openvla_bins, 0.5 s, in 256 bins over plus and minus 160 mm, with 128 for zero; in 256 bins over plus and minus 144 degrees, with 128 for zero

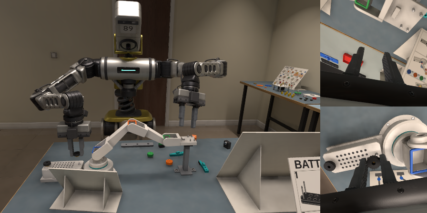R -318 176 819, -3 96 28, 99 -1 14, 25. L 100 64 785, -10 98 -17, 93 15 32, 37. Base. Camera 513, 4 -96 -28

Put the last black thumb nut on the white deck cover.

130 140 129 128 128 128 0 128 128 128 128 128 128 86 128 128 128
